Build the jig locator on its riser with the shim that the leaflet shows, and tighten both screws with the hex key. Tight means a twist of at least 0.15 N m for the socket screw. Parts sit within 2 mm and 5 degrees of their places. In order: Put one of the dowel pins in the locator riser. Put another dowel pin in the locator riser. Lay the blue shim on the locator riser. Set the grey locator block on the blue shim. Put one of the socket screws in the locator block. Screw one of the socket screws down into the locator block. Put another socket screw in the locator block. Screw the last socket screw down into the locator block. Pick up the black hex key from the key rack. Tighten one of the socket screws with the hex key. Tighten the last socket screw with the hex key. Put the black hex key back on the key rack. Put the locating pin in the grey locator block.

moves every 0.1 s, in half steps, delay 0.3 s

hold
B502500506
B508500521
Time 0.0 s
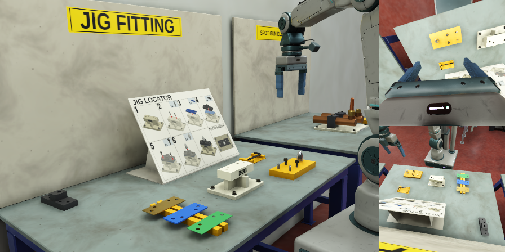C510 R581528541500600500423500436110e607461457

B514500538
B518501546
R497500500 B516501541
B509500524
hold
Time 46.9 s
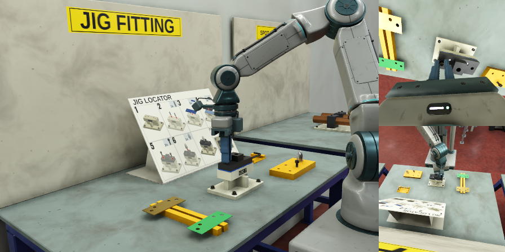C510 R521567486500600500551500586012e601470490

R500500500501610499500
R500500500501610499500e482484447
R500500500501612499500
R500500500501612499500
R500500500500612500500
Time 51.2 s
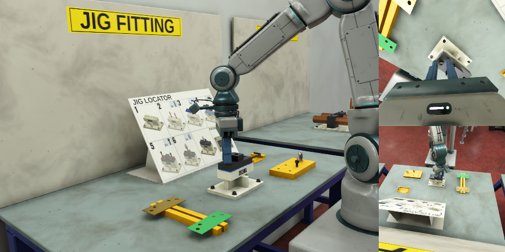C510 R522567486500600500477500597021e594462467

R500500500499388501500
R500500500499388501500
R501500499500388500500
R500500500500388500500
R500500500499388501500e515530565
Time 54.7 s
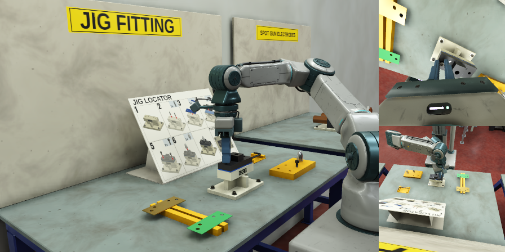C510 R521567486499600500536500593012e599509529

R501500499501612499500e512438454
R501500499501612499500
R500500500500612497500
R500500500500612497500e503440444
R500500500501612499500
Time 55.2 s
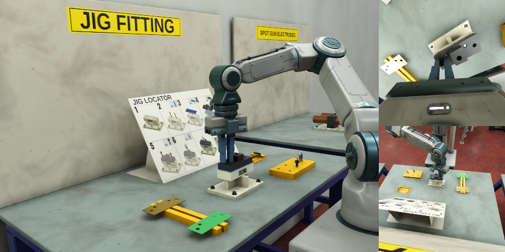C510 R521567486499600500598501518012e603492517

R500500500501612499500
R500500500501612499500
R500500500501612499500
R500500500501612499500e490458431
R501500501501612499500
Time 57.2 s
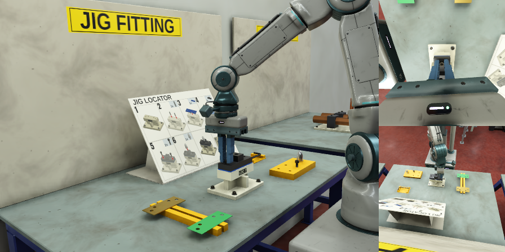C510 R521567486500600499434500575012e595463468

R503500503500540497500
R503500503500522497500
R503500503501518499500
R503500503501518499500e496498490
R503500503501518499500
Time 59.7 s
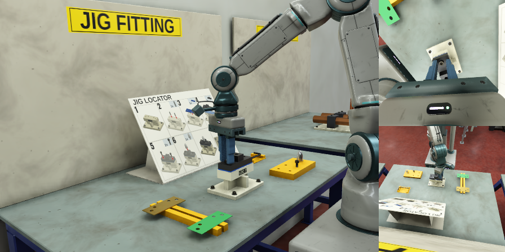C510 R521567486500600500432500574022e595463471

R500500500499388501500
R501500501499388501500
R501500499500388500500e512528559
R499500499500388500500
R500500500500388500500
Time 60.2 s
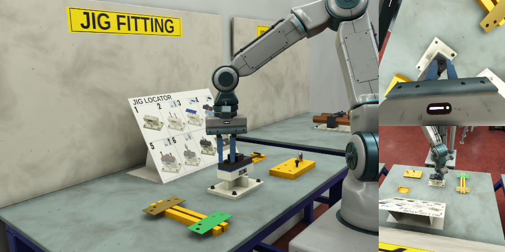C510 R522567486500600500402500478022e600468486

R501500501500390500500
R500502500500390500500
R499502499500388500500
R500500500500388500500e500560569
R500500500499388501500
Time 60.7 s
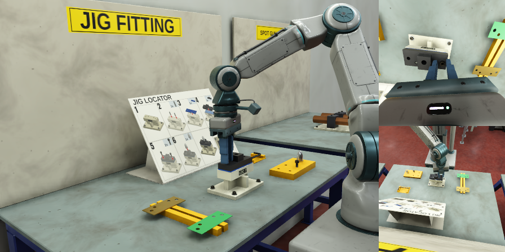C510 R522567486500600500460500408022e602476500

R500500500500388500500
R499500499500388500500e489562553
R500500497500388500500
R500502500500388500500e486564545
R500500500500388500500
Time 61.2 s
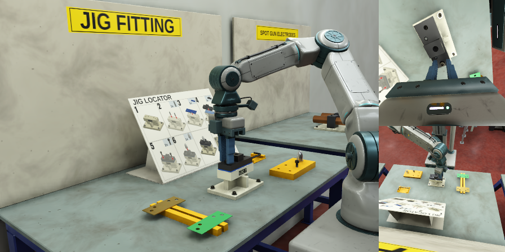C510 R521567486500600500559500419022e603492517

R499500499500390500500e484562536
R500500500500390500500
R500500500500388500500e491532516
R500500500500388500500e495518510
R501500499499388501500e498508504
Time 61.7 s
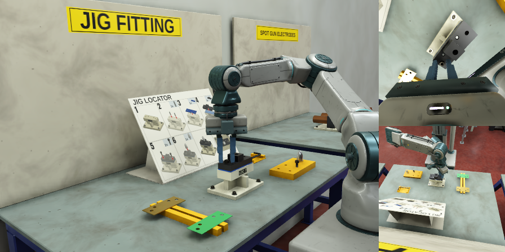C510 R521567486500600500599500510022e599509529

R500500500499388501500e503494497
R500500500500396500500
R500500500500410500500e501498499
R500500500499444501500
R501498499
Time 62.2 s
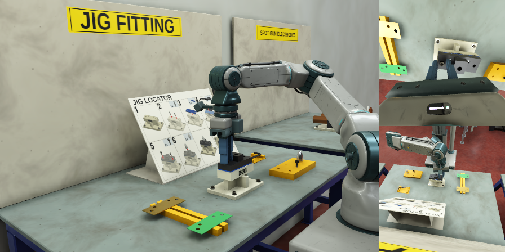C510 R522567486500600500534500594022e597514532

hold
hold
R500500500501526499479
R500500500501554499500
R500500500500582500500
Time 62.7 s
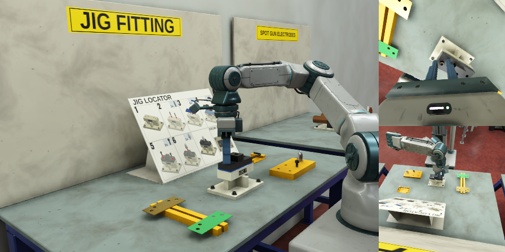C510 R521567486499600499509501600022e598514531

R500500500500602500500
R500500500501610499500e516436461
R500500500501612499500
R500500500501612499500
R500500500501612499500e508440449
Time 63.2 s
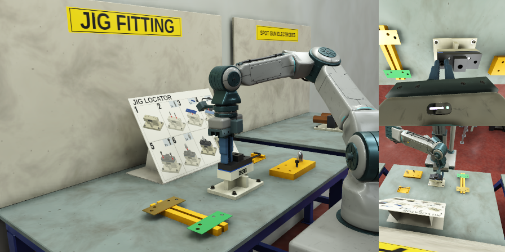C510 R521567486499600500576501565012e601500524

R500500500501612499500
R501500501501612499500
R501500501501612499500
R501500501500612497500
R501500501500612497500
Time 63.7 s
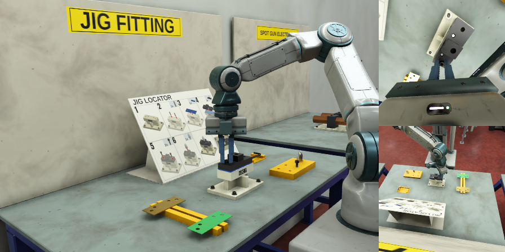C510 R521567486499600500594501467012e603484509

R501500501501612499500e490454431
R501500501501612499500
R501500501501610499500
R501500501501610499500
R501500501501612499500
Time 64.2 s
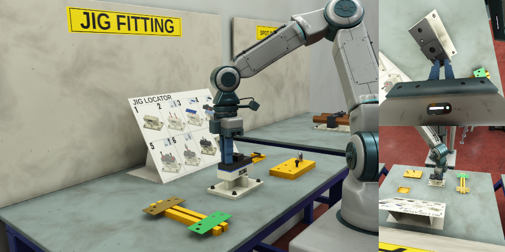C510 R521567486500600500518500402012e601470490

R501500501501612499500
R501500501500612497500
R501500501500612497500
R501500501501612499500
R501500501501610499500
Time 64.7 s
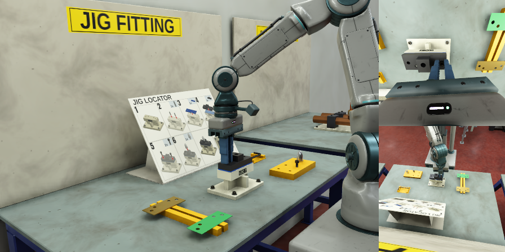C510 R521567486500600499424500435012e596464474

R501500501501610499500
R501500501500612497500e497500497
R501500501500612497500e502502509
R501500501500612497500e502502509
R501500501501612499500
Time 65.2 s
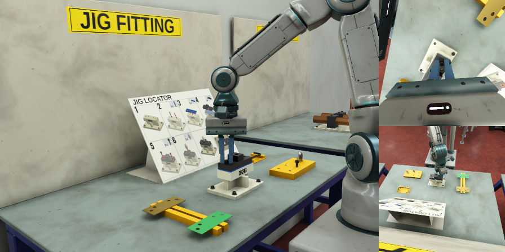C510 R521567486500600499405500532012e594463468

R501500501501612499500
R501500501500606497500
R501500501500574497500
R501500501500540500500
R501500501500522500500e496498490
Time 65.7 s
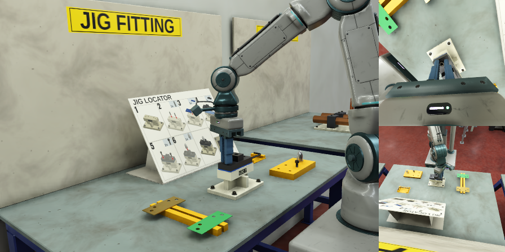C510 R521567486499600499470500595012e594462467

R501500501500520500500
R501500501501520499500
R501500501501520499500
R503500503501520499500e496500493
R503502503500520497500e488498478
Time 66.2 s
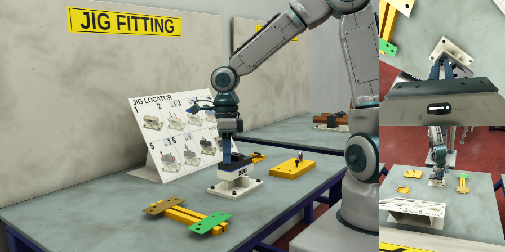C510 R521568486499600499507501600012e593462465

R503500503500518500500e486496469
R503500503500510500500
hold
hold
R501500501500500500500
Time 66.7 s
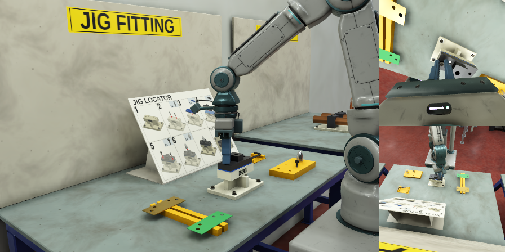C510 R521567486499600499523501597012e591461460

hold
hold
hold
R500500500500500500500
hold
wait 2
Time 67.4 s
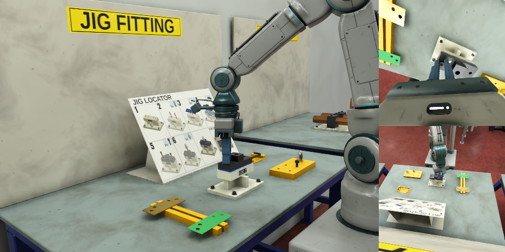C510 R521567486499600499524501597012e591461460

R501500501501472499510
R503500503501442499500e507502523
R503500503500416500500e515506540
R501500501499398501500e520510555
R499500499499390501500
R500500500500388500500
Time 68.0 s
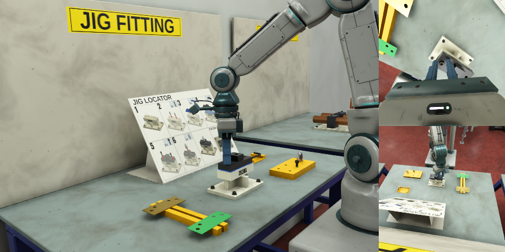C510 R522568486500600500487500599022e593462465

R499500499500388500500
R499500499499388501500
R500500500499388501500
R503500500500388500500
R500500500500390500500
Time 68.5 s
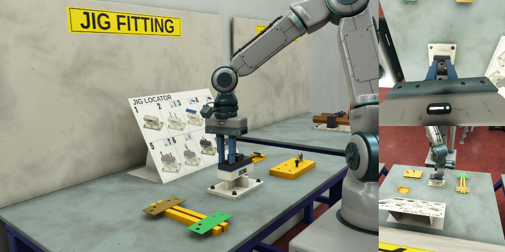C510 R521568486500600499408500539022e597465478

R500500500500390500500e511528557
R500500500500388500500
R500502497500388500500
R500502500499388501500
R500500500499388501500
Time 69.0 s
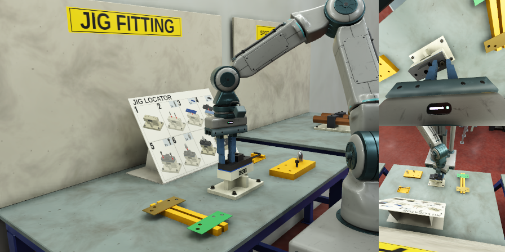C510 R522567486500600500420500440022e601472494

R500500500500388500500e500556569
R500500500500388500500
R500500500500390500500e495562561
R500500500500390500500
R499502499500388500500
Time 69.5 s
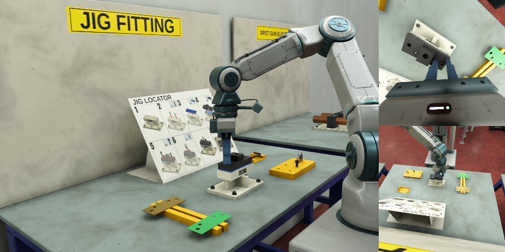C510 R522568486500600500511500401022e603486513

R500500500500388500500e488562546
R500500500500388500500
R499500501500388500500e485564540
R499500499500388500500
R500500500499388501500
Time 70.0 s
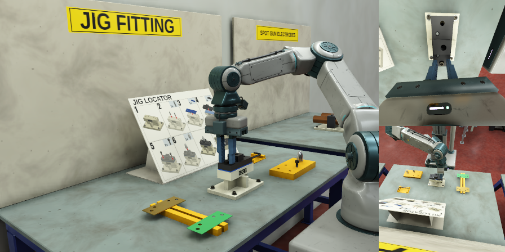C510 R522567486500600500591500459022e600503526

R500500500499388501500e492530515
R500502500501388501500e498508504
R500500497501388501500e500500500
R501500499500390500500e500500500
R500500500500396500500e501502501
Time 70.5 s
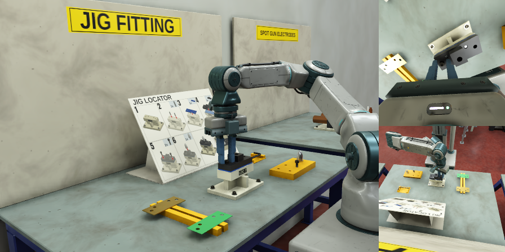C510 R521568486499600500581500559022e597514531

R500500500500408500500e500500500
R500500500500444500500
hold
hold
hold
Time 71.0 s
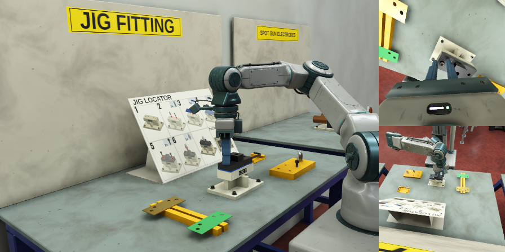C510 R521568486500600500510500599022e597514532

R500500500500526500478
R500500500500554500500
R500498500500582500500
R500498500500602500500
R500498500500610500500e516440464
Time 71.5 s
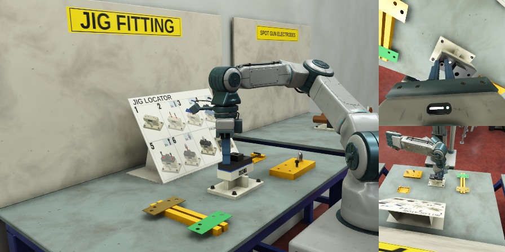C510 R521568486500600500528500596012e598511530

R500498500500612500500
R500498500499612499500
R500500500500612497500e507440451
R500500500501612499500
R500500500501612499500
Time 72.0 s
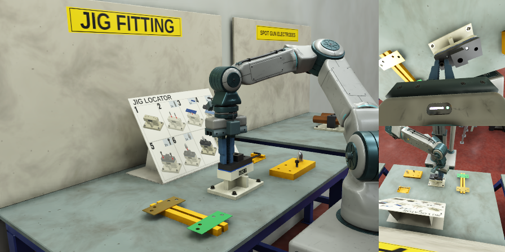C510 R521568486499600500592501538012e602498522

R500500500501612499500e501442438
R500500500501612499500
R500500500501612499500
R501500501501612499500
R501500501501610499500
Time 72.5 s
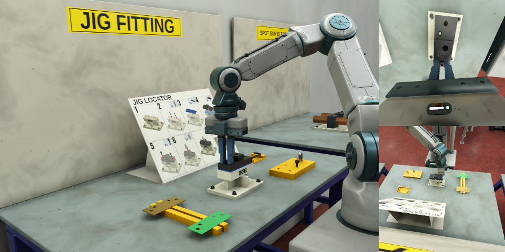C510 R521568486500600500572500431012e603479503

R501500501501610499500
R501500501500612497500
R500500503500612497500
R500500503501612499500
R500500503501612499500
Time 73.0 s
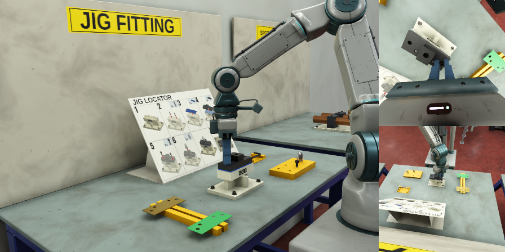C510 R521568486500600500477500403012e599468484

R500500503501612499500
R500500503501610499500
R500500503501610499500
R500500503501612499500e495496486
R501500504503612497500e499498496
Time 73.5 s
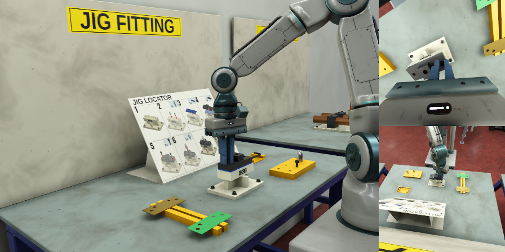C510 R521568486500600499404500471012e595463471

R501500504501612499500e500500503
R503500503500612497500
R503500503500610497500e499500499
R503500503500610497500
R503500503501606499500
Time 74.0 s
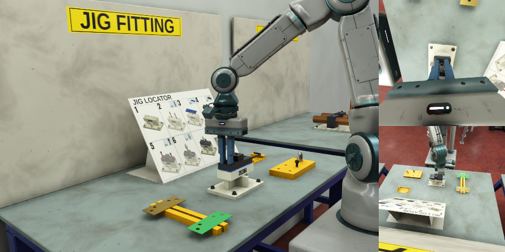C510 R521568486499600499427500568012e594463469

R503500503501576499500
R503500503500542497500
R503500503500524497500
R503500503501520499500
R503500503501522499500e495498488
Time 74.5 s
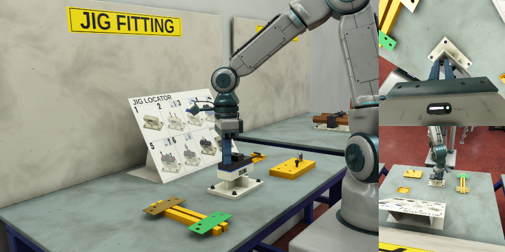C510 R521568486499600499496501600012e594462467

R503500503501522499500
R503500503500520497500e490496480
R503500503500520497500e483496466
R503500503501514499500
hold
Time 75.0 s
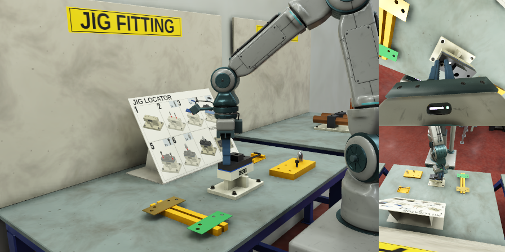C510 R521568486499600499517501599012e592462464

R503500503500500500500
hold
R501500501500500500500
hold
hold
hold
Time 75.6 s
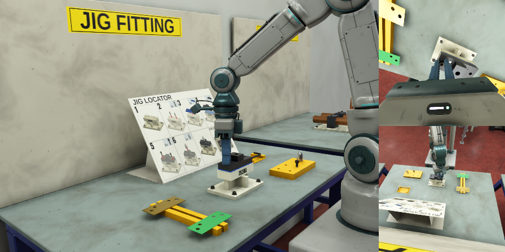C510 R521568486499600499524501597012e591462460

R500500500500500500500
hold
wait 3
R501500501500498500514
hold
R500500500500500500500
